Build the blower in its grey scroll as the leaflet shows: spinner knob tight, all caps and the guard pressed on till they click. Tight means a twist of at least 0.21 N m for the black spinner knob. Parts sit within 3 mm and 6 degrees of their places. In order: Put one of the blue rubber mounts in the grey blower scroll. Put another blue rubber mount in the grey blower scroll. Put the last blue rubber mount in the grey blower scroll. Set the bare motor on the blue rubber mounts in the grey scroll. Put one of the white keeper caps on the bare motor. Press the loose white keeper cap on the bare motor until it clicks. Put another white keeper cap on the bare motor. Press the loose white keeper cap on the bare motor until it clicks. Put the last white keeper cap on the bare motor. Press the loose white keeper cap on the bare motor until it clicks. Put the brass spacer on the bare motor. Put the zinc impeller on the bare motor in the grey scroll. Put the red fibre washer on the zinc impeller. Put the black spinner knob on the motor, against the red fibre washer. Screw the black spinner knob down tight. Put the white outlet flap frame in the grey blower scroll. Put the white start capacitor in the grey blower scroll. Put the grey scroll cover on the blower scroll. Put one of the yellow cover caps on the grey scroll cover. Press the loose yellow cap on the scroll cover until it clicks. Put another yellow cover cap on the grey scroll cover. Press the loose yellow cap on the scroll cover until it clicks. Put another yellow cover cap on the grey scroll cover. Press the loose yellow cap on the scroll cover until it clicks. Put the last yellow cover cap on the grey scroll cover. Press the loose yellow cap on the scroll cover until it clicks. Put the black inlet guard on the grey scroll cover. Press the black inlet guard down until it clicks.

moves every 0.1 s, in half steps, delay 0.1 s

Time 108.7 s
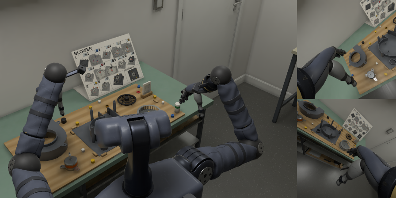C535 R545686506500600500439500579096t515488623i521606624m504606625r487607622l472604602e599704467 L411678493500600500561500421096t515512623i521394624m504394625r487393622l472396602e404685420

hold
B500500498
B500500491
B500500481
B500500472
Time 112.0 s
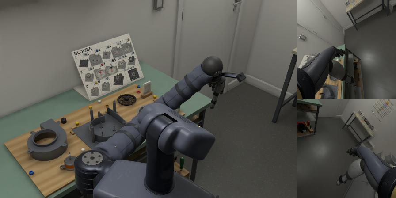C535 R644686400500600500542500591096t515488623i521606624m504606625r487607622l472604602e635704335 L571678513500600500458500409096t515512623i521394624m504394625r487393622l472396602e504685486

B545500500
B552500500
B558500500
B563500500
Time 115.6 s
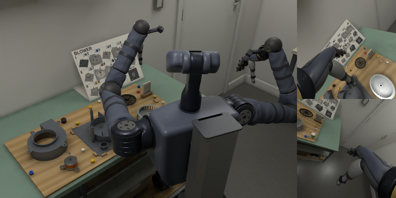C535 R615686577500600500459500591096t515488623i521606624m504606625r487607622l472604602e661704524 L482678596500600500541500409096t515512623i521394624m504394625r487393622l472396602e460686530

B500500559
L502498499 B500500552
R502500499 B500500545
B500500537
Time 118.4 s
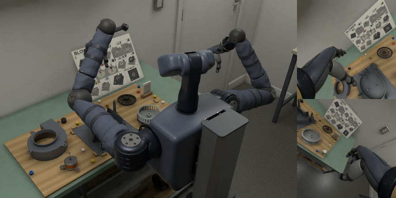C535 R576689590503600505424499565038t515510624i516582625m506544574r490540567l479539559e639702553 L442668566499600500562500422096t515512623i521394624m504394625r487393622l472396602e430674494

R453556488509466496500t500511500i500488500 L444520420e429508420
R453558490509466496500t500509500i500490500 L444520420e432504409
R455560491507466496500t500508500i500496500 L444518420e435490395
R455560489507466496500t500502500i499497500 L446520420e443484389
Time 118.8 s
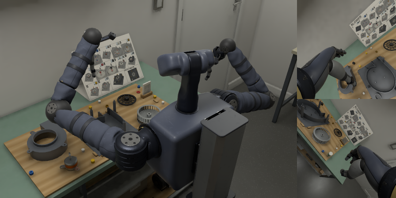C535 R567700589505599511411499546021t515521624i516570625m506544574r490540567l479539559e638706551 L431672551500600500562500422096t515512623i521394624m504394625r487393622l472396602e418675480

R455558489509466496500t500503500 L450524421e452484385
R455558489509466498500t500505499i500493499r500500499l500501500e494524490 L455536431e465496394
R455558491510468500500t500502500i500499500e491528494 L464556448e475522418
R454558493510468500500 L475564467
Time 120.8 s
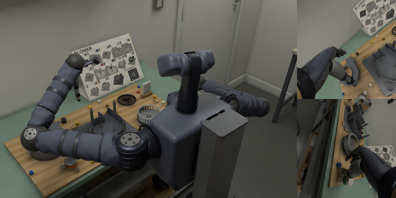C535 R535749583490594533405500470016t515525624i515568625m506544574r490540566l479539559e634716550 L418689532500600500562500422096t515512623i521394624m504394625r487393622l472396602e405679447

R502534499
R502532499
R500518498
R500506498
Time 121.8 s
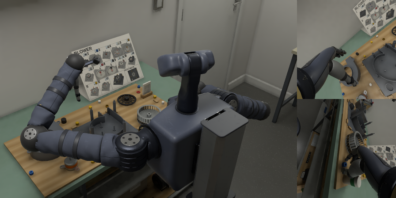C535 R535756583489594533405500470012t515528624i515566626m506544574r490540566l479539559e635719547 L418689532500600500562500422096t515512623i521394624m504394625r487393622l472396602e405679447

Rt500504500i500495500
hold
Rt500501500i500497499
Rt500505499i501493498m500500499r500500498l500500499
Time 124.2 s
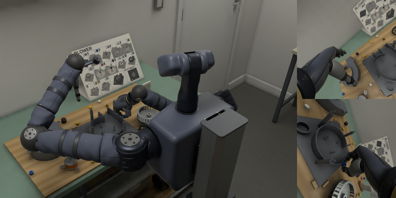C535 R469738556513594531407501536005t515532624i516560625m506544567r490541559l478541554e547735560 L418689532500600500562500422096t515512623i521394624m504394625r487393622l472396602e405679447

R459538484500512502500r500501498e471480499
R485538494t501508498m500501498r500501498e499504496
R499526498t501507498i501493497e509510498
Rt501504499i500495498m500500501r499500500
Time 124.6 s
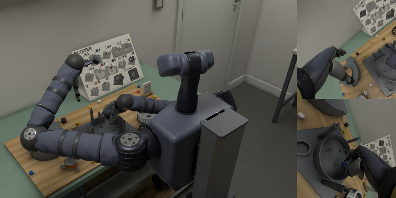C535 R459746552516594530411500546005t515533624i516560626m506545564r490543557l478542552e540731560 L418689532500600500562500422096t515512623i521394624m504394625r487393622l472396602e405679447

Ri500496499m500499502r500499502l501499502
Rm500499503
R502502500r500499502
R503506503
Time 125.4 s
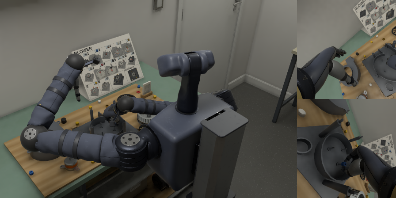C535 R459748553516594530411500546005t516532624i516561626m506544567r490541559l479541554e541731560 L418689532500600500562500422096t515512623i521394624m504394625r487393622l472396602e405679447

R500510500
R500510500
R500510502
R500512502
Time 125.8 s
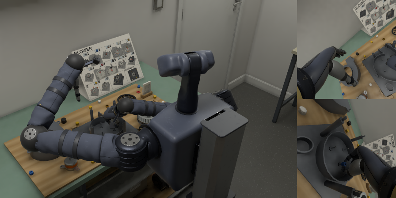C535 R459751553516594530411500546005t516532624i516560626m506544567r490541560l478541554e542732560 L418689532500600500562500422096t515512623i521394624m504394625r487393622l472396602e405679447

R501512502
R501512502
R500512500
R500512500
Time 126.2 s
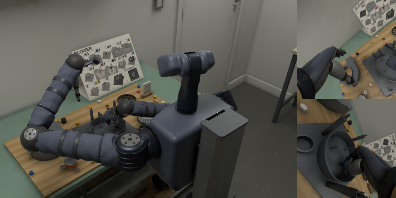C535 R459753553515594530411500546005t516532624i516560626m506544567r490541560l478541555e543733559 L418689532500600500562500422096t515512623i521394624m504394625r487393622l472396602e405679447

R500508500
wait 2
R500502502t500503499i500498499
Rt501500500i500499500
R500500500t500498500i500502500
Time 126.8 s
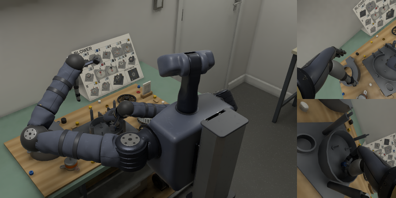C535 R459754553516594530411500546006t515531624i516560625m506544567r490541560l478541555e543734559 L418689532500600500562500422096t515512623i521394624m504394625r487393622l472396602e405679447

R500496500t500497500i500503500
R500478500t500496500i500504500
R501454502t500495500i499507500m500500502r500500501l500500501
R502428509t500498500i499505500r500499503l500500502e479464517
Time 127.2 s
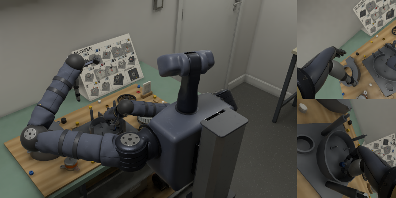C535 R459751553516594530411500546011t515528624i516563626m506544568r490541560l478541555e542733559 L418689532500600500562500422096t515512623i521394624m504394625r487393622l472396602e405679447

R505410520m500500502r500498503e480434540
R512412542498504501500m500500502r500499503l500500502e498418559
R521424565493510502500m500500502r500500502e516434553
R524444584491512504500m500500502r500500502l500500502e532462539
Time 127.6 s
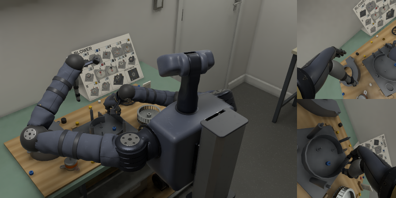C535 R461733560515594529412500548014t515526624i515567626m507544570r490540564l478540557e540721567 L418689532500600500562500422096t515512623i521394624m504394625r487393622l472396602e405679447

R526464595490512506500m500500502r500500502e542480529
R527476599492512506500m500500502e547486526
R528480602493512504500m500500502l501499501
R528482604493514504500
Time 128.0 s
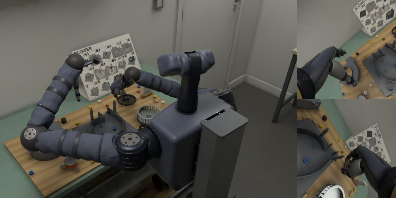C535 R466726580514597521417500555014t515526624i515568626m507544573r490540566l478540559e548715575 L418689532500600500562500422096t515512623i521394624m504394625r487393622l472396602e405679447

R528486602492514506500
R528494602492512506500
R528502602492512506500
R529508600494512507500
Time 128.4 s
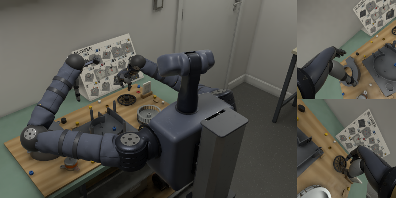C535 R472724602512598513423501563014t515526624i515568626m507544573r490540566l479539559e556712578 L418689532500600500562500422096t515512623i521394624m504394625r487393622l472396602e405679447

R529512598494512507500
R529518598494512507500
R529526600496512507500
R529532600496512507500
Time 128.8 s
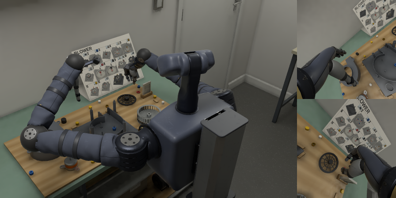C535 R479728626508599507429501571014t515527624i515568626m507544574r490540566l479539559e562711580 L418689532500600500562500422096t515512623i521394624m504394625r487393622l472396602e405679447

R528538596494512507500
R526536595494512509500
R522538594496512507500
R519550581497510505500
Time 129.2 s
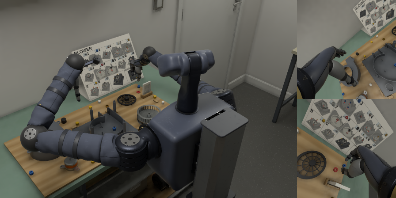C535 R485735645503600501435501576014t515527624i515568626m507544574r490540566l479539559e562710581 L418689532500600500562500422096t515512623i521394624m504394625r487393622l472396602e405679447

R514562561499508506500
R508560535
R503548513
R500526500
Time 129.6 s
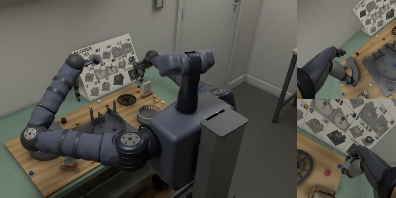C535 R487748656500600500439500579014t515527624i515568626m507544574r490540566l479539559e557709580 L418689532500600500562500422096t515512623i521394624m504394625r487393622l472396602e405679447

R499508498500500500500
hold
hold
hold
hold
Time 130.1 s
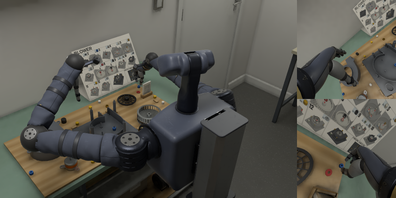C535 R487749656500600500439500579014t515527624i515568626m507544574r490540566l479539559e557710580 L418689532500600500562500422096t515512623i521394624m504394625r487393622l472396602e405679447

hold
hold
R498500500
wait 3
R500514500t500499500i500501500
R501530502
R501536502
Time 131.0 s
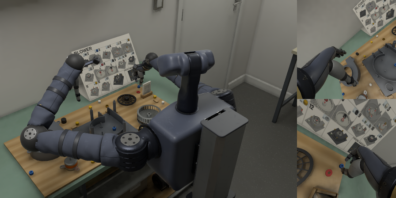C535 R487750656500600500439500579015t515526624i515568626m507544574r490540566l479539559e557710579 L418689532500600500562500422096t515512623i521394624m504394625r487393622l472396602e405679447

R500528502
R500518500m500500501
hold
hold
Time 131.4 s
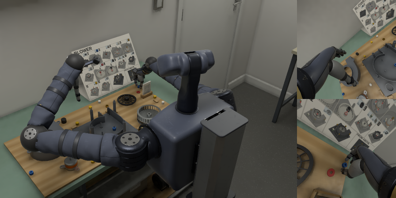C535 R487756656500600500439500579016t515526624i515569626m507544574r490540566l479539559e556712579 L418689532500600500562500422096t515512623i521394624m504394625r487393622l472396602e405679447

hold
Ri500499500
hold
hold
R502502500i500499499
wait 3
Rt500504500i500498500
hold
Rt500504500i500497501
Rt500504500i500497501
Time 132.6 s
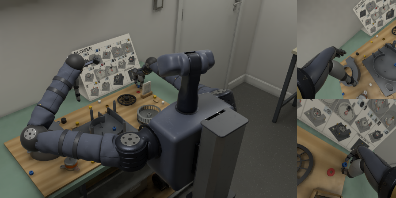C535 R487756656500600500439500579012t515528624i515566625m507544574r490540566l479539559e556712579 L418689532500600500562500422096t515512623i521394624m504394625r487393622l472396602e405679447

Rt500504500i500496500
Rt500501500i500498500
Rt500505499i501493498m500500498r500500499l500500499
Rt500508498i501490498m500500497r500500497l500500497
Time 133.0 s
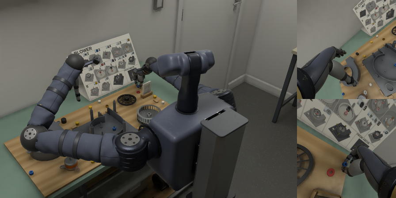C535 R487756656500600500439500579007t516532624i515564626m507544574r490540566l479539559e556712579 L418689532500600500562500422096t515512623i521394624m504394625r487393622l472396602e405679447

Rm500500497
R500498500m500500497r500500497
R500480498t501508498i501492498m500500497r500500497l501501498
R498456491t501509498m500500497l501501498
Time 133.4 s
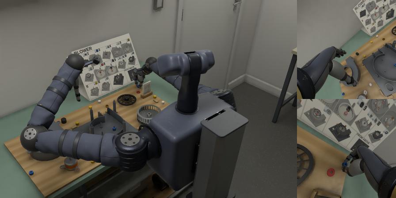C535 R487756656500600500439500579004t515533624i515561625m507544571r490540563l479540556e556712579 L418689532500600500562500422096t515512623i521394624m504394625r487393622l472396602e405679447

R488436472502498500500m500500497r500500497l501501498
R482430450500494500500t501507498i501493498m500500497r500500497l500500498
R475440428500492500500t501505498i501495498m500500497r500501498l500500498
R470452412500490500500t501504499i501496499
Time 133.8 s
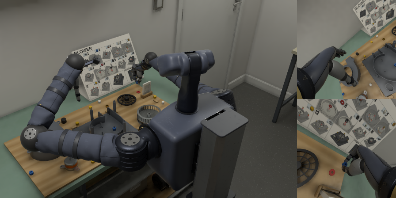C535 R484743649500600500437500577004t515533624i515561626m507544567r490540559l479541553e560712579 L418689532500600500562500422096t515512623i521394624m504394625r487393622l472396602e405679447

R466462405498490500500t501503499i501497499m500500501r500502500l500500501
R466464405498490500500t501507498i501493498
R466464405498490500500t501509498i501492498m499500500r499501500l500501500
R466468405498490500500m500500498r499501498l500501498e490502498
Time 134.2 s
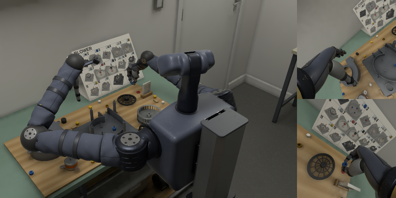C535 R478735631500600501432499573005t515533624i516561625m507544567r490542559l479541554e562715578 L418689532500600500562500422096t515512623i521394624m504394625r487393622l472396602e405679447

R464470404498488500500m500500497
R465472403498488500500t501507498r500501498
R465476401498490500500t501505498i501494498
R464480398498490500500t500504499i500495499m500500501r500500501l501499501
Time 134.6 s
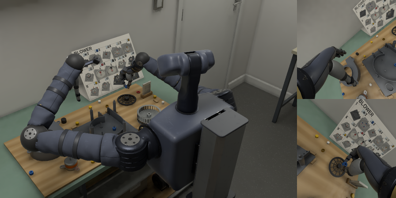C535 R470728608500600500426500567004t516534624i516561626m507544564r490543557l478542552e557717577 L418689532500600500562500422096t515512623i521394624m504394625r487393622l472396602e405679447

R462484398500488500500t501503499i500497499m500500503r500499502l501499502
R461488400500488500500t501505499i500495499r500499503
R461494400498488500500
R461500402498488500500i501495499l500500501
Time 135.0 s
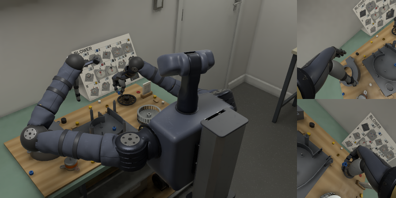C535 R462725588500600501421500561005t516533624i515561626m507544566r490542559l479541553e551718574 L418689532500600500562500422096t515512623i521394624m504394625r487393622l472396602e405679447

R465508401500490500500t500503499i500496498m500500501
R467512401500490500500i500497499m500500502r500500501l500500501e465498485
R466510399498488500500t500502499i500498499r500499502l500499502e469472500
R465510401498488500500t501506499i501495499e469458507
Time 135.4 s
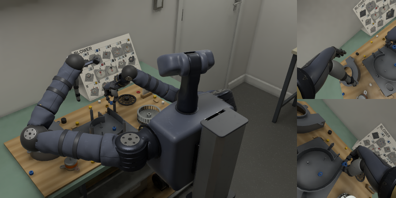C535 R454726566500600500416500555005t516533624i515561625m507544568r490542560l478541554e542719570 L418689532500600500562500422096t515512623i521394624m504394625r487393622l472396602e405679447

R467526403500488500500t501508498i501492498m500500499r500500499l501500499e468472496
R470542412500488500500t501509498i501491498m500500497r500500497e470502480
R477562435i501491497l501501498e482528475
R487578460t500507498i501492498m500500497r500501497l500501498e498540477
